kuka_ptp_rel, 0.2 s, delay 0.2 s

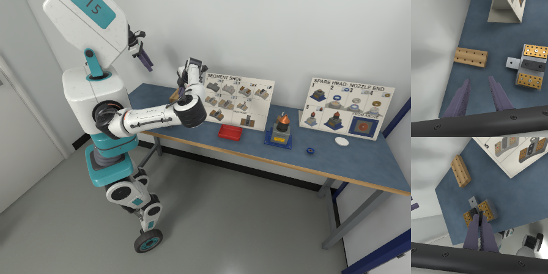R joints 115 44 -99 107 129 -59 57, 421 -26 252, -1 62 -79, 0 -79 -62, 6. L joints 101 79 -60 129 98 -104 21, 384 331 286, 42 0 -91, -45 -87 -21, 44. Torso joints 377. Base. Camera 44 -897 779, 39 64 -67, 85 -52 0

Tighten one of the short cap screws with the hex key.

R: PTP_REL {A1 0.03, A2 -0.08, A3 -0.01, A4 -0.01, A5 -0.02, A6 0.02, A7 0.07}
R: GRIP(0.0)
L: PTP_REL {A1 -0.03, A2 0.12, A3 0.00, A4 0.00, A5 0.01, A6 0.06, A7 -0.10}
SET_base({forward 0.0, left 0.0, turn_left 2.18})
